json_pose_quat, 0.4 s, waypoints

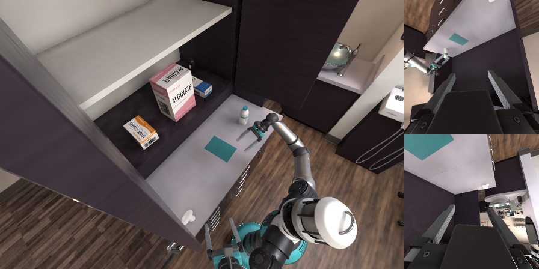R 405 -274 305, 31 77 -55, -89 44 11, 80. L 231 197 532, 65 -55 -53, 62 78 -4, 80. Camera 171 285 1254, 41 -41 -82, -77 -64 -7
{"right": {"position": [0.405, -0.274, 0.305], "rotation": [0.375, -0.441, 0.762, 0.290], "gripper": 0.080}, "left": {"position": [0.231, 0.197, 0.532], "rotation": [0.448, 0.280, 0.830, -0.178], "gripper": 0.080}}

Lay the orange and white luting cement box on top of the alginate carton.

{"right": {"position": [0.408, -0.271, 0.309], "rotation": [0.390, -0.421, 0.756, 0.315]}, "left": {"position": [0.226, 0.177, 0.533], "rotation": [0.473, 0.298, 0.808, -0.187]}}
